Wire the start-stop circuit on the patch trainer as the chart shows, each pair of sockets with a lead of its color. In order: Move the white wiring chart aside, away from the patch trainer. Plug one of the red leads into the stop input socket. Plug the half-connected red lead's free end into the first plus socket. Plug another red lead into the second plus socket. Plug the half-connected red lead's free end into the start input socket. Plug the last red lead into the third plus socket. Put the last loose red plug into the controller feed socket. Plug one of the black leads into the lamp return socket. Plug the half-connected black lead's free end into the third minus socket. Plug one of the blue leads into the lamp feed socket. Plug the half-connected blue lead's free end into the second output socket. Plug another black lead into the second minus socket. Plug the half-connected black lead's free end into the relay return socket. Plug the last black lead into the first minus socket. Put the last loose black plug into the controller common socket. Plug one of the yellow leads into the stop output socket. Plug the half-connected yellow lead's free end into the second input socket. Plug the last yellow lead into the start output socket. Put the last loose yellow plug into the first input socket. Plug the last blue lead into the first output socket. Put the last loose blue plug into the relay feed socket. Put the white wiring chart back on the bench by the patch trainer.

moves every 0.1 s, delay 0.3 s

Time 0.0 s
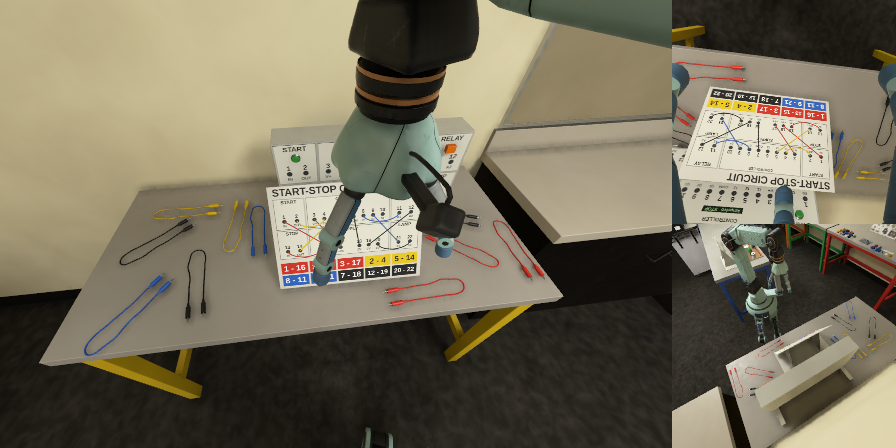C549 R510559297500600501404500528142t500418647i571541647m429541647e556508223 E516549

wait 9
R502500501t500501500i499500500m501500500
R509500504t500512500i490494500m510494500
R519500508
R530500512t500511499i491495499m509495499
R536500515t500507499i491495499m509495499
R540500517t500506500i490495500m510495500
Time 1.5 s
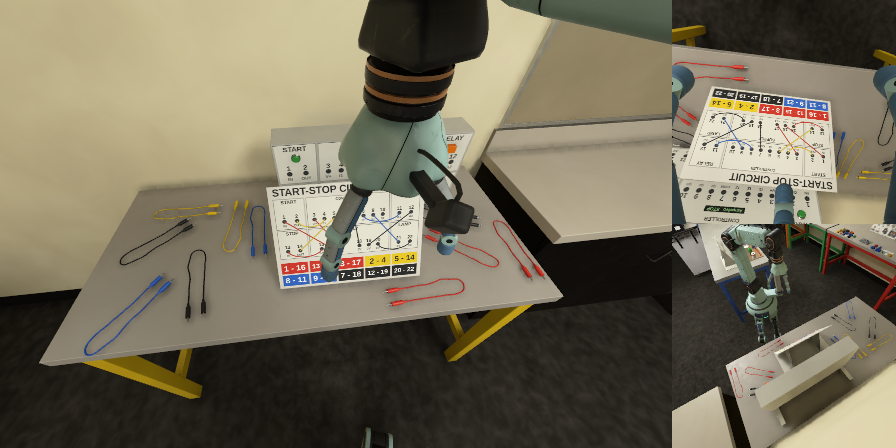C549 R513559298500600500404500528134t500425647i565537647m435537647e556508223 E516549

R540500517t500505500i490494500m510494500
R539500516t500505500i489494500m511494500
R537500515t500507500i490494500m510494500
R530500513t500508500i490494500m510494500
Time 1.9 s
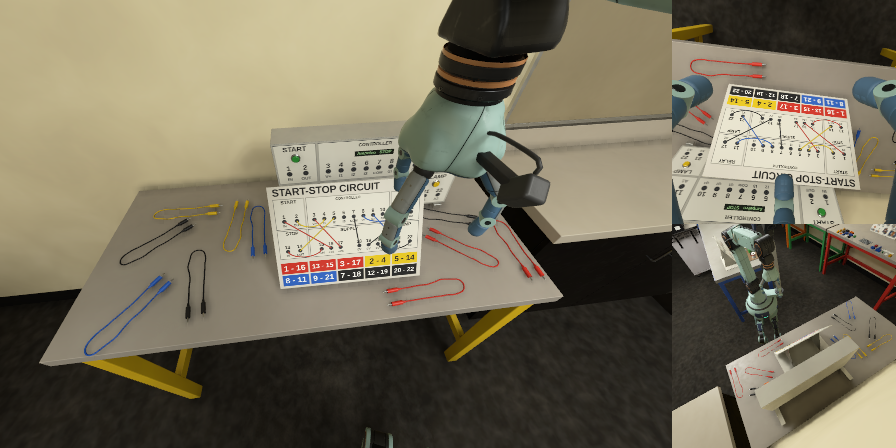C549 R529559304499600500404499528109t500435647i553531647m447531647e555508222 E516549

R521501510t500509500i490494496m510494496
R511500505t500509500i490494492m510494492
R503500501t500509500i489494488m511494488
Rt500510498i495497494m505497494
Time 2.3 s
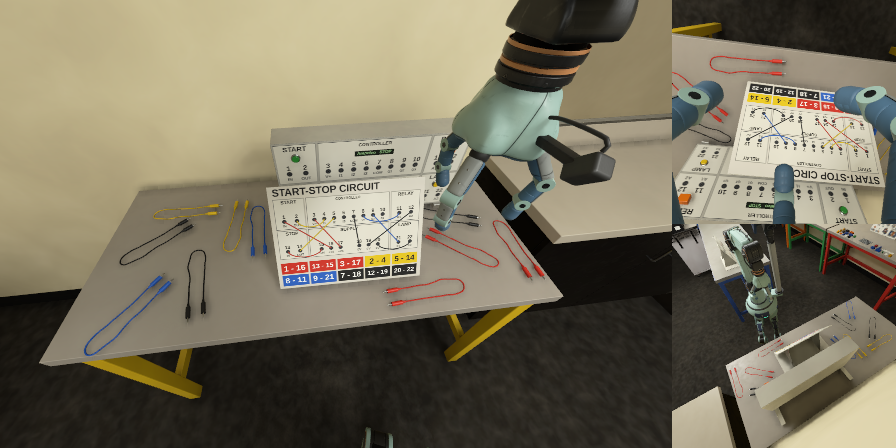C549 R543559310499600500404499528085t500444647i541524647m459524647e554508224 E516549

R500500500t500512493i496498495m504498495
Rt500512490i499499498
Rt500510493i496498498m504498498
R500496500t500500499i500500499m500500499e500496500
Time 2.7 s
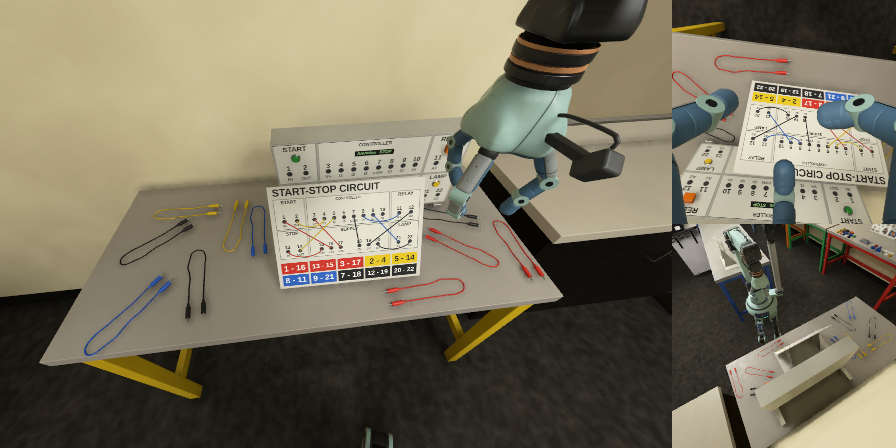C549 R545559311500600501404500528060t500456645i530517636m470517636e554508225 E516549

R500488500t500501498e500488500
R500479501t500504498i495497498m505497498e500480499
R500474502501500500500t500512495i486492493m514492493e499476500
R500473501t500500498i501500500m499500500e499476500
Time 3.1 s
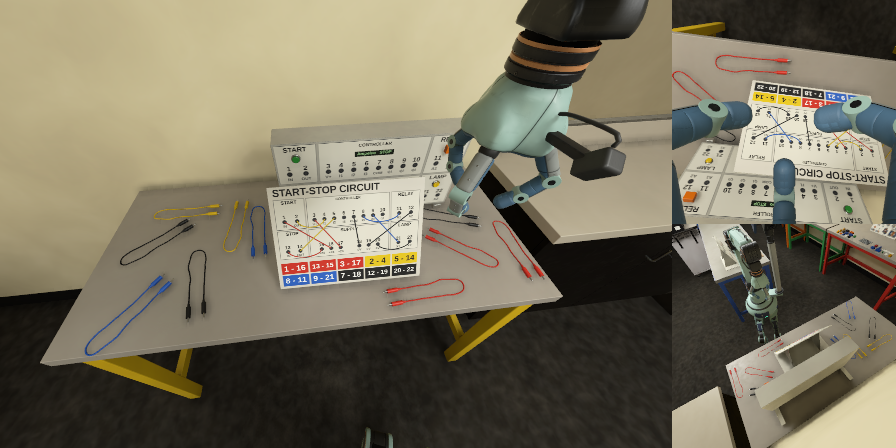C549 R545559311500600501404500528050t500465638i528516634m472516634e554509225 E516549

R500477500t500497499e499476500
R500481500e499476500
R501483501e499476500
R501489500499500500500e499477500
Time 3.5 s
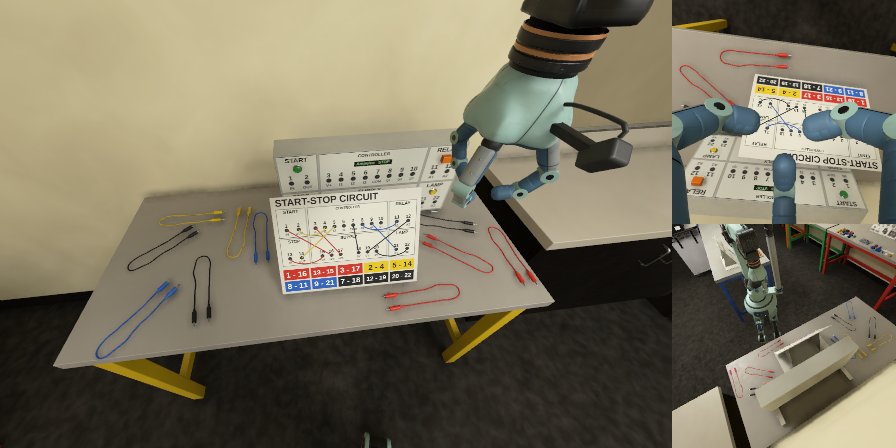C549 R545557312500600502404500528037t500471634i522513631m478513631e553509225 E516549

hold
R499501500
hold
hold
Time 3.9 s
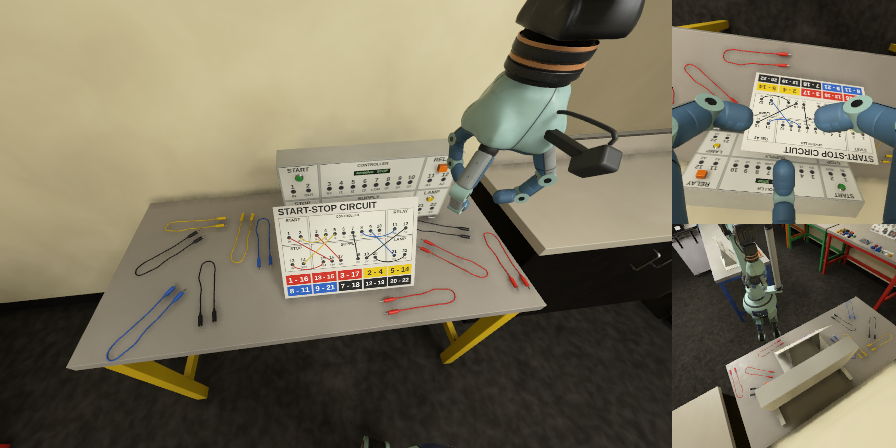C549 R546560313500600501404500528049t500467634i528516634m472516634e553508226 E516549

hold
B501500501
B508499509
B519497523
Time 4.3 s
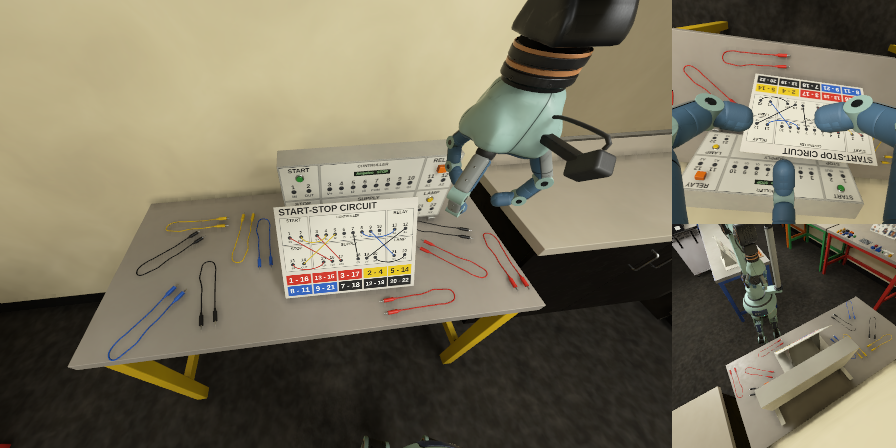C548 R546560312500600501404500528049t500467634i528516634m472516634e554507227 E516549

B533496540
B545495553
B553495563
B557495568
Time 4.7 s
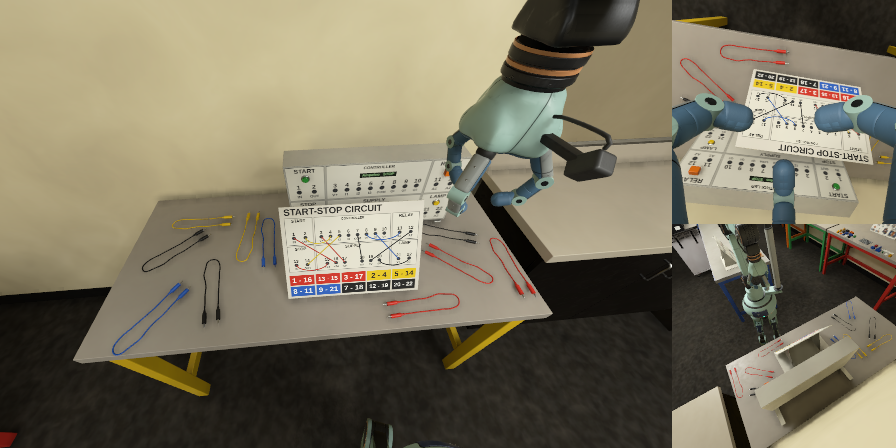C548 R546560313501600501404500528049t500467634i528516634m472516634e553507226 E516549

B558495570
B554495565
B546495556
B536496544
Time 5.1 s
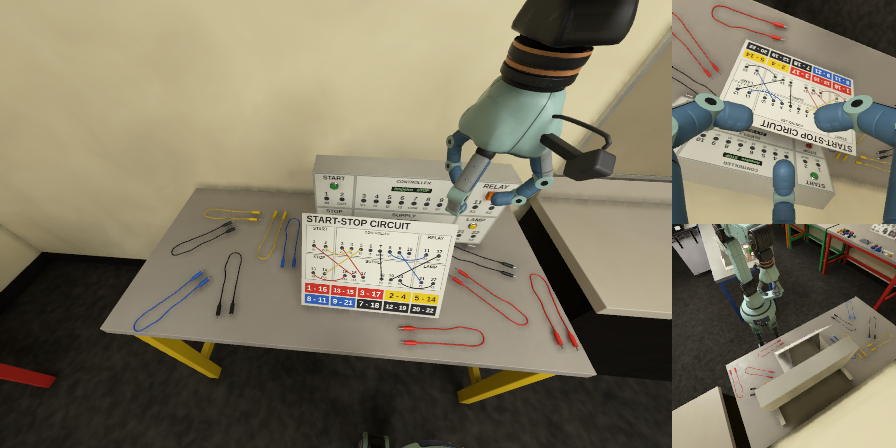C549 R546560312500600501404500528049t500467634i528516634m472516634e552507223 E516549

B523497529
B510499513
hold
hold
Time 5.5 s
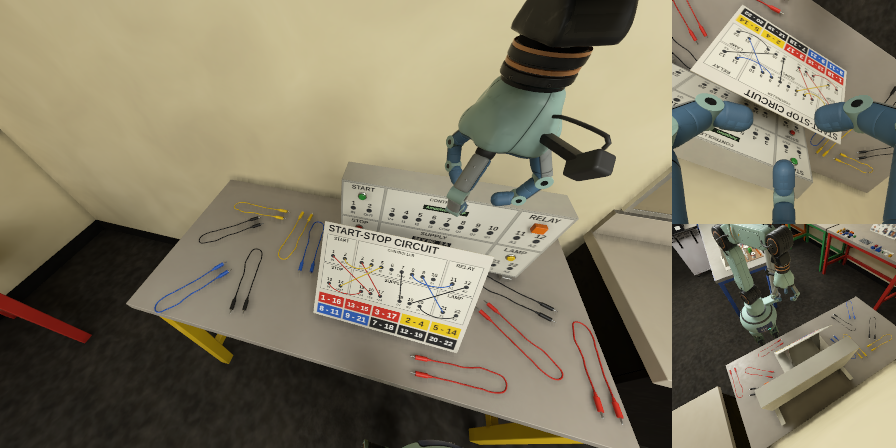C549 R546561312500600501404500528049t500467634i528516634m472516634e552507224 E516549

hold
hold
hold
hold
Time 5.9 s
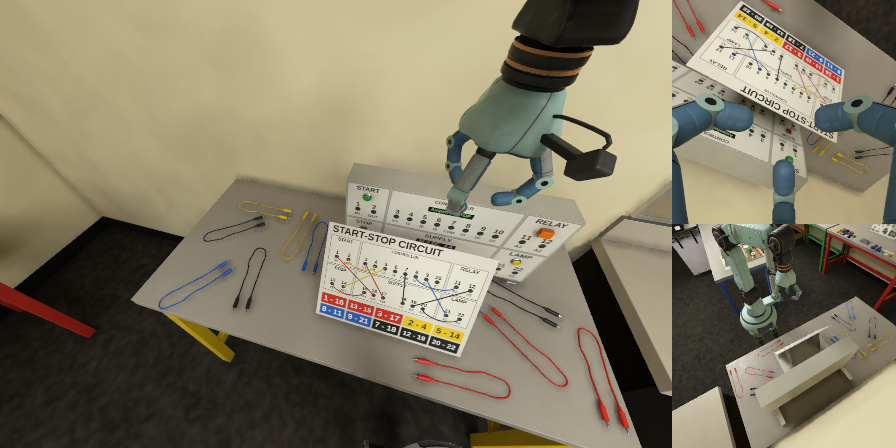C549 R546560312500600501404500528049t500467634i528516634m472516634e554507226 E516549

hold
E499500
E483504
E456511
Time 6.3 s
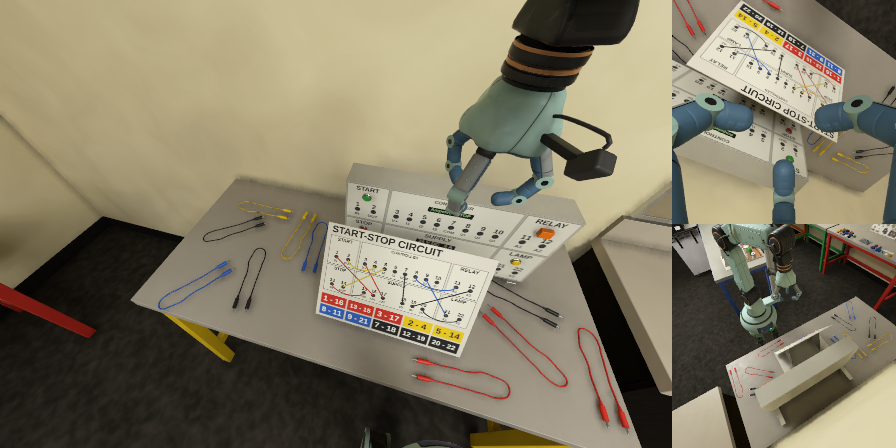C549 R546560312500600501404500528049t500467634i528516634m472516634e553507226 E516549

E427517
E414520
E422518
E449512
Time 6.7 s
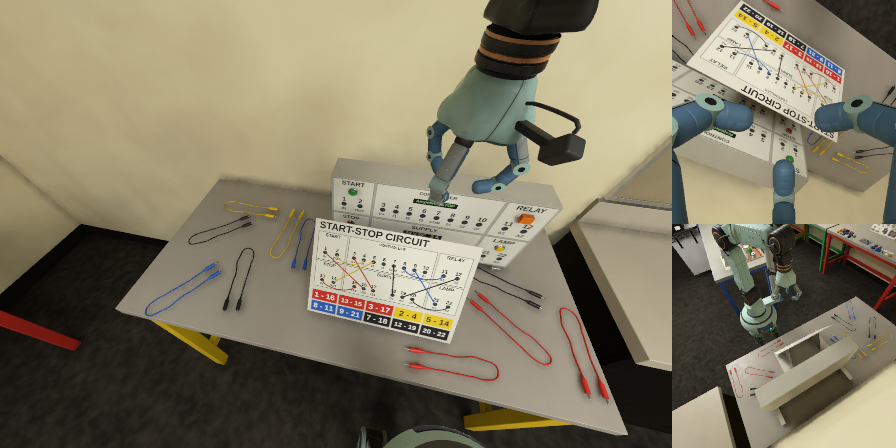C550 R537560317500600501402500518049t500467634i528516634m472516634e553506232 E510550

hold
hold
hold
hold
